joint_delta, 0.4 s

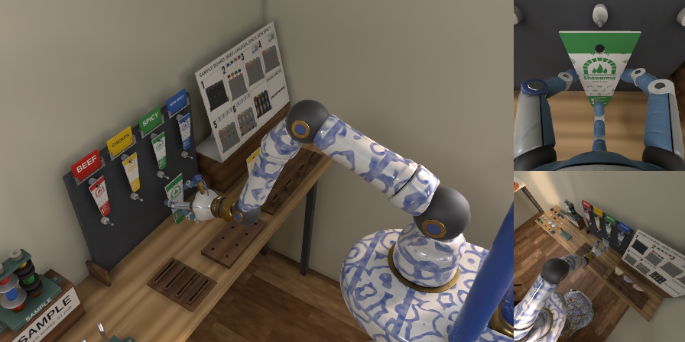R joints 2 63 11 100 11 -54 106, 741 47 111, 94 -4 -34, -21 -86 -46, 67, tips 0 -42 147, 37 22 147, -35 20 147. Torso joints 592. Base. Camera 38 791 1088, 39 -65 -65, -86 -51 0

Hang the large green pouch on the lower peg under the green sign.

R501494501500500507499498t500501500i498497499m500500500 B500500500
